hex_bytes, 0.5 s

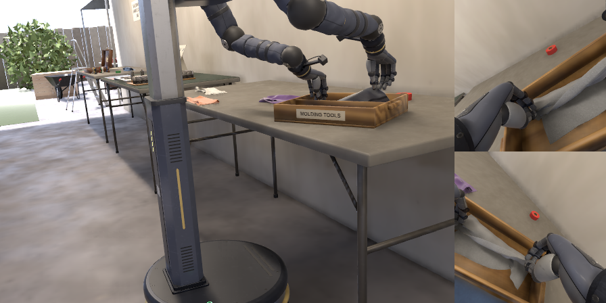R 471 188 1439, -2 100 9, 64 -5 76, 0, tips 16 44 121, 21 58 124, 4 58 124, -12 56 122, -27 57 109. L 327 239 1591, 20 97 14, -62 23 -75, 0, tips 15 -42 124, 21 -55 125, 4 -54 125, -13 -55 122, -27 -57 109. Base. Camera 1086, -2 25 97, 100 8 0

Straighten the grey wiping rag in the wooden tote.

824819647800800800FFF8008008008008008008008008008008008008008008008B18227367408147EFB377FD88D8017FF77C8008007757FE80577A7FF7FF771800800800800
